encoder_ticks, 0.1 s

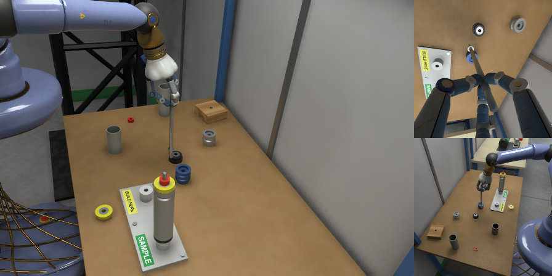R joints -97 -64 -94 104 -76 66 39, 517 -250 269, 28 -8 -96, 91 -30 29, 7, tips 0 -11 145, 11 6 146, -10 6 145. Torso joints 587. Base. Camera 212 -1103 791, 37 72 -58, 91 -40 9
947,1320,974,3237,1187,2800,2490,7,0,-11,145,11,6,146,-10,6,145,587,0,0,2048

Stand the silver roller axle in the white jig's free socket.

1029,1316,990,3253,1200,2814,2449,0,0,-2,141,-3,0,138,2,-1,138,586,0,0,2048
